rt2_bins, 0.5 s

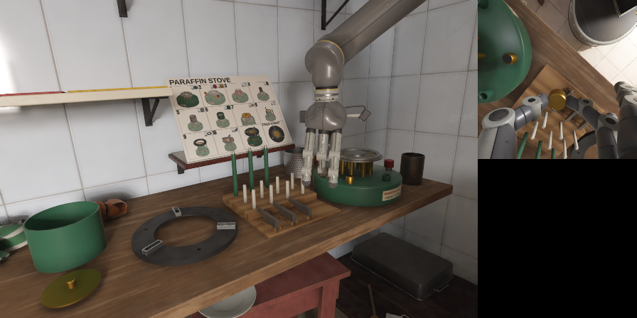R 562 175 140, 1 0 -100, -84 54 -1, 25, tips 0 -26 175, 30 101 174, 0 22 177, -30 99 175. Base. Camera -77 487 355, 96 -12 -25, -14 -99 -6

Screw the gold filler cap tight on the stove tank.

0 136 112 132 128 128 61 238 128 128 128 128 128 128 128 128 128 128 128 128 128 128 128
